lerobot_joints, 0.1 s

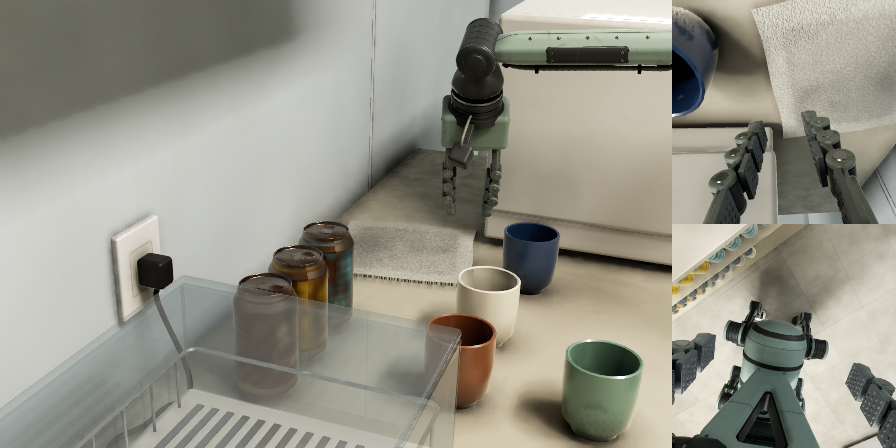R joints 143 17 -98 87 140 -100 71, 407 15 223, 0 0 -100, 0 -100 0, 116. L joints 129 7 126 56 58 82 100, 673 465 96, 33 -21 -92, 51 86 -2, 36. Torso joints 214. Camera -254 1060 491, 85 -36 -37, -39 -92 1
{"right_j1.pos": 142.6, "right_j2.pos": 16.5, "right_j3.pos": -98.2, "right_j4.pos": 86.7, "right_j5.pos": 139.9, "right_j6.pos": -100.2, "right_j7.pos": 71.1, "right_grip.pos": 100, "left_j1.pos": 129.1, "left_j2.pos": 7.2, "left_j3.pos": 126.1, "left_j4.pos": 55.5, "left_j5.pos": 58.4, "left_j6.pos": 82.3, "left_j7.pos": 100.0, "left_grip.pos": 31, "t1.pos": 213.8}

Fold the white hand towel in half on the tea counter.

{"right_j1.pos": 142.7, "right_j2.pos": 16.5, "right_j3.pos": -98.2, "right_j4.pos": 86.7, "right_j5.pos": 140.0, "right_j6.pos": -100.3, "right_j7.pos": 71.1, "right_grip.pos": 100, "left_j1.pos": 126.6, "left_j2.pos": 6.6, "left_j3.pos": 125.7, "left_j4.pos": 56.5, "left_j5.pos": 62.6, "left_j6.pos": 80.2, "left_j7.pos": 96.1, "left_grip.pos": 31, "t1.pos": 213.5}
